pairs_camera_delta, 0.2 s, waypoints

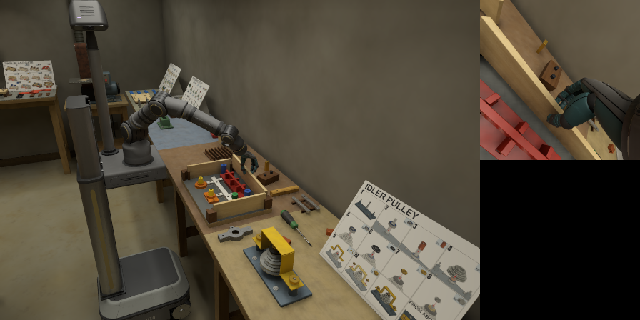R 37 52 1469, -4 94 34, 89 -12 44, 22, tips 13 22 105, 17 57 106, 3 56 105. Base. Camera 765, 2 -91 -42

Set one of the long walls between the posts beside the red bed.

position x=-14 y=-15 z=+27 rotation rx=+1.5 ry=+0.7 rz=-0.2 grip=+1 thumb thumb_x=+0 thumb_y=+0 thumb_z=+0 index index_x=+0 index_y=+0 index_z=+0 middle middle_x=+0 middle_y=+0 middle_z=+0
